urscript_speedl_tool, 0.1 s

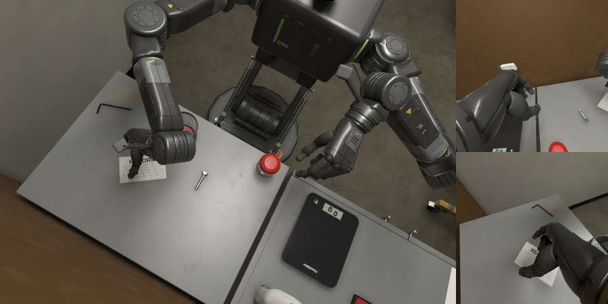R -154 781 232, -41 84 -36, -33 23 92, 53, tips 15 1 125, 15 93 125, 6 43 74, -10 40 66, -21 39 60. L 246 597 181, -53 83 -18, 22 34 91, 16, tips 15 -25 124, 15 -68 125, 6 -44 74, -10 -40 66, -22 -39 60. Camera 853, 13 94 32, 99 -14 0

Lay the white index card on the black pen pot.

speedl(in_tool([-0.047, -0.011, 0.013, -0.65, 0.23, 0.09]), a=5) # right
rq_move(115) # right
set_thumb([0.000, 0.000, 0.000]) # right
set_index([0.000, 0.000, 0.000]) # right
set_middle([0.000, 0.000, 0.000]) # right
set_ring([0.000, 0.000, 0.000]) # right
set_little([0.000, 0.000, 0.000]) # right
speedl(in_tool([0.000, 0.000, 0.000, 0.00, 0.00, 0.00]), a=5) # left
rq_move(216) # left
set_thumb([0.000, 0.000, 0.000]) # left
set_index([0.000, 0.000, 0.000]) # left
set_middle([0.000, 0.000, 0.000]) # left
set_ring([0.000, 0.000, 0.000]) # left
set_little([0.000, 0.000, 0.000]) # left
